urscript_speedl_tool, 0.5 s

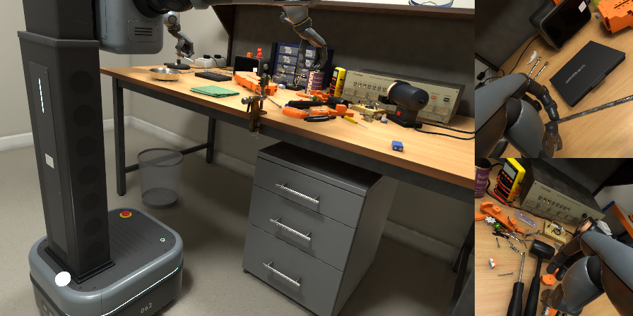R 281 125 1273, 0 100 -1, 97 1 26, 24, tips 17 27 123, 25 67 124, 6 67 125, -14 67 121. L -253 204 1770, -3 100 -3, -73 -5 -68, 0, tips 17 -37 107, 24 -53 109, 6 -45 64, -14 -43 57. Camera 1044, 4 38 92, 99 -10 0

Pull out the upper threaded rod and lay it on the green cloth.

speedl(in_tool([0.117, -0.033, 0.000, -0.01, 0.00, -0.10]), a=5) # right
rq_move(193) # right
set_thumb([0.000, 0.000, 0.000]) # right
set_index([0.000, 0.000, 0.000]) # right
set_middle([0.000, 0.000, 0.000]) # right
set_ring([0.000, 0.000, 0.000]) # right
speedl(in_tool([0.198, 0.014, 0.023, 0.10, 0.01, 0.07]), a=5) # left
rq_move(255) # left
set_thumb([0.000, 0.000, 0.000]) # left
set_index([0.000, 0.000, 0.000]) # left
set_middle([0.000, 0.000, 0.000]) # left
set_ring([0.000, 0.000, 0.000]) # left
